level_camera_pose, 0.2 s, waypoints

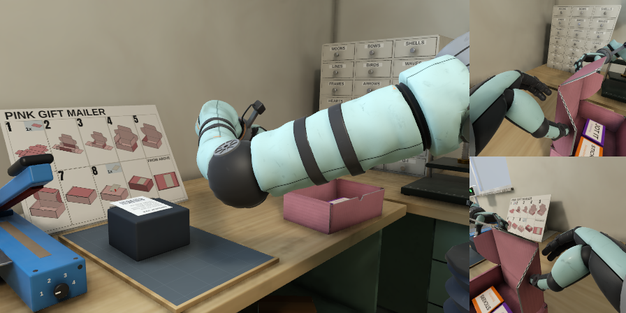R 292 143 1066, -50 57 -65, -85 -18 49, 35, tips 13 15 104, 18 63 105, 4 64 105. L 106 143 919, 81 57 15, 7 17 -98, 54, tips 13 -6 104, 18 -73 106, 3 -73 105. Base. Camera 1118, 0 17 98, 100 -1 0
R573536516450557435415482549035t500500500i500500500m500500500 L527536480581557515507517402054t500500500i500500500m500500500 B500500500

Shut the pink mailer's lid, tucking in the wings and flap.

R572536515450557435416483551035 L528536480581556516508516402054t499500500
